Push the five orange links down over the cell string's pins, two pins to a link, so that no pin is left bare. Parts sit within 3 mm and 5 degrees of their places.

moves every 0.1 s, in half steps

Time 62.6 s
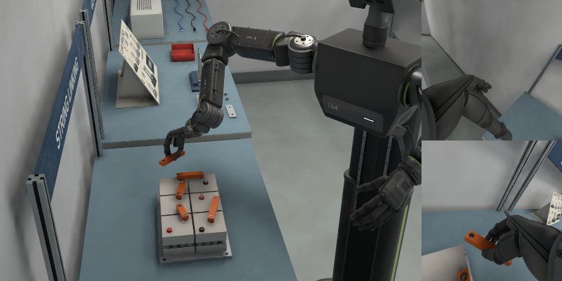C530 R467739634475594478424495564014t513525604i520552606m506552605r492536547l482535543e510662692 L575677485428564528531494595081t513510603i518411604m503411605r489410602l476412586e688660507

R567490420500452500500t501512496i499494498m499494497
R567494423500452500500t501509497i499495498m500495498
R567496423497454500500t500507498i500496499m500497499e482502481
R569502425498454499500r499500501l501499501e478502470
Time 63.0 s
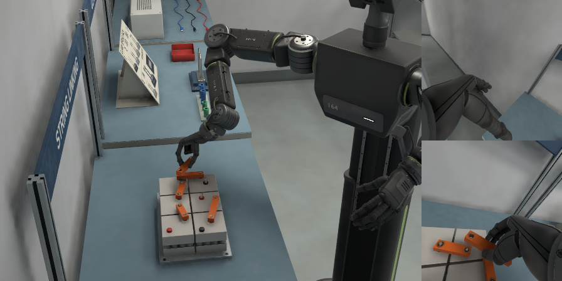C530 R479738620482594471409495540015t513525604i520552605m505552605r492536547l481535543e508663690 L575677485428564528531494595081t513510603i518411604m503411605r489410602l476412586e688660507

R568506426498454499500t501512497i499495499m500495498
R564516436500458500500
R556528450498468499500t501510497r500500499l500500499
R541528469498480499500t501508498m499496498
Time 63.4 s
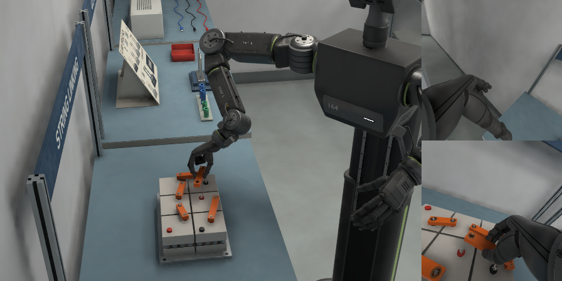C530 R489742609489594468402495518015t513525604i520552606m506552605r491536547l482535543e504664683 L575677485428564528531494595081t513510603i518411604m503411605r489410602l476412586e688660507

R523518485498490499500t501507499i500496499l500501500
Rt501507499m500497499r500500501l500500501
Ri500497499r500500502
Rt500506498m500498499l501499502
